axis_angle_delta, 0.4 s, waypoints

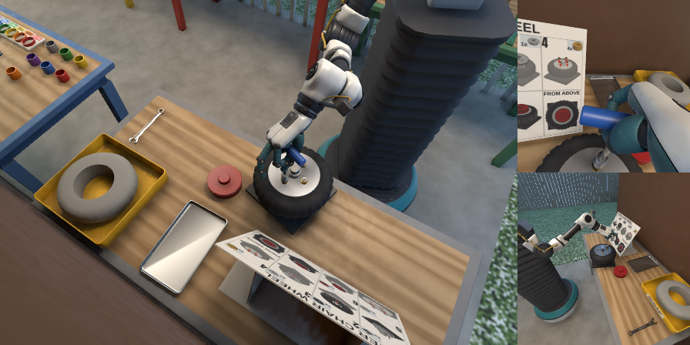R 548 -431 219, 40 9 -91, 52 -84 14, 1, tips 20 59 113, 21 45 81, 4 106 126, -5 33 55, -22 36 53. Base. Camera 961 -440 887, -51 -7 -86, -13 99 -1

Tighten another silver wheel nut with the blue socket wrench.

position: 0.0 0.1 -0.1; rotation: 0.17 -0.40 0.90 1.0; gripper: 0.0; thumb: 0.3 1.7 -1.1; index: -0.1 -0.4 0.0; middle: 0.0 0.0 0.0; ring: 0.0 0.2 0.0; little: 0.1 0.0 -0.1
base: 0.0 0.0 0.0
